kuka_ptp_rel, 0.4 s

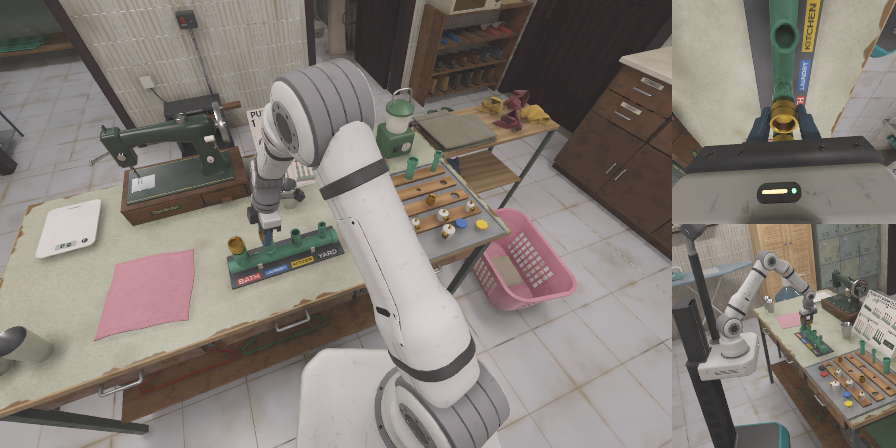R joints -35 42 101 21 37 -99, 484 360 132, -10 19 -98, -89 -46 0, 37. Torso joints 580. Camera -1 151 805, 62 1 -78, 1 -100 0

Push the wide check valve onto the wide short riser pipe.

PTP_REL {A1 0.09, A2 0.13, A3 0.01, A4 0.26, A5 -0.04, A6 -0.38}
GRIP(26.6)
